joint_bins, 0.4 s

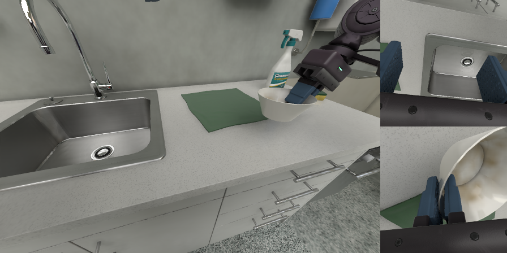R joints 115 120 -64 121 132 -79 30, 578 -363 1022, 0 42 -91, 0 91 42, 7. L joints 157 55 -57 119 134 -105 110, 459 25 1188, 0 0 -100, 0 100 0, 94. Torso joints 62. Camera 354 -22 1157, 79 -21 -58, -25 -97 0

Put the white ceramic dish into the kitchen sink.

131 84 149 143 114 132 174 12 124 131 128 130 123 133 128 239 128
